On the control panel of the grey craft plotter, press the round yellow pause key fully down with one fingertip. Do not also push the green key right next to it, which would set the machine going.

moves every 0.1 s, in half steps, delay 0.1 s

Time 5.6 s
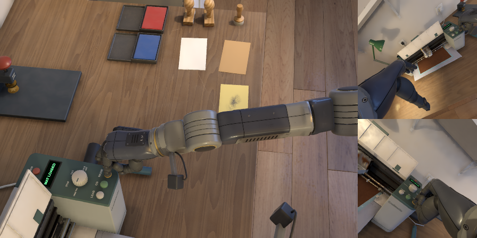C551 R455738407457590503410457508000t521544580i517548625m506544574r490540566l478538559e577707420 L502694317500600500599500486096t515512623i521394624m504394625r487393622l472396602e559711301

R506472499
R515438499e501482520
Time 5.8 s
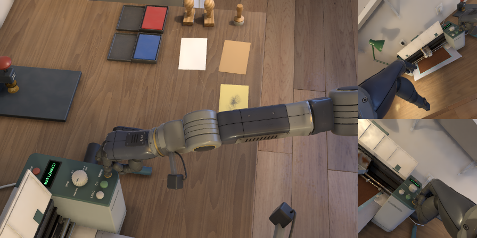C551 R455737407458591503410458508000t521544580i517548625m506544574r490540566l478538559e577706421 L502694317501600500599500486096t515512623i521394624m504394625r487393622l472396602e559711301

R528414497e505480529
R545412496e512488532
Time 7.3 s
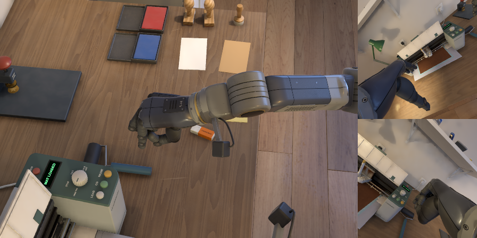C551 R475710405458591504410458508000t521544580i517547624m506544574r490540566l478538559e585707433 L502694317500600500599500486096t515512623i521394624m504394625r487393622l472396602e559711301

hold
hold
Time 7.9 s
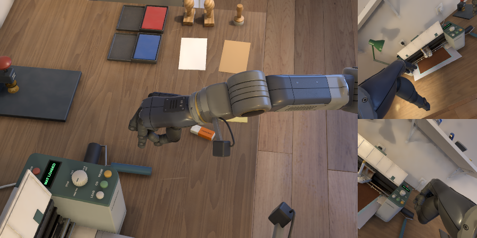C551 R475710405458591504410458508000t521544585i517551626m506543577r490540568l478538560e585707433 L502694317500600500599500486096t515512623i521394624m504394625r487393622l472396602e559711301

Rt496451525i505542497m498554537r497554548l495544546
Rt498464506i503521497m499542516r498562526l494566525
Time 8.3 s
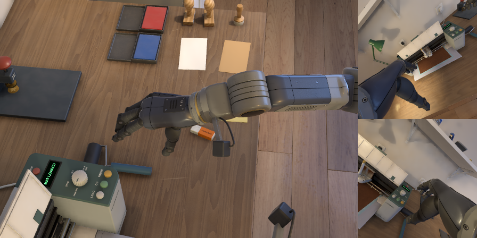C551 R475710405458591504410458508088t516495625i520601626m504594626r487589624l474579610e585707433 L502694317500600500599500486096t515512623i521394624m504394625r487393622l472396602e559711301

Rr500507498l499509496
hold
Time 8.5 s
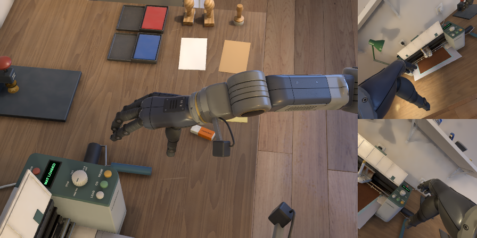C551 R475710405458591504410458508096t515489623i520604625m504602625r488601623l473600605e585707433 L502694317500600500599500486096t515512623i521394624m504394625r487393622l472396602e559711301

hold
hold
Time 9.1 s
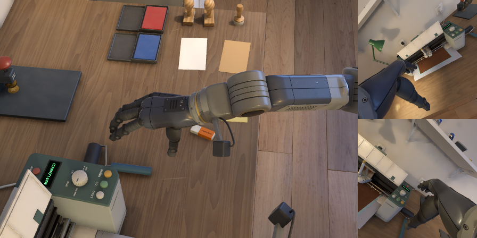C551 R475710405458591504410458508096t515488623i521605624m504606625r487606621l472604603e585707433 L502694317500600500599500486096t515512623i521394624m504394625r487393622l472396602e559711301

hold
hold
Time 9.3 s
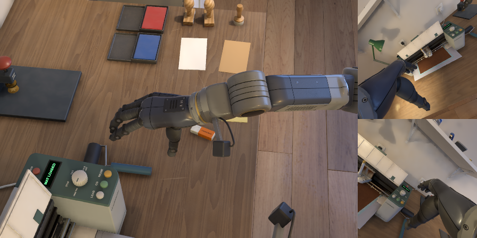C551 R475710405458591504410458508096t515488623i521605624m504606625r487606621l472604603e585707433 L502694317500600500599500486096t515512623i521394624m504394625r487393622l472396602e559711301

done
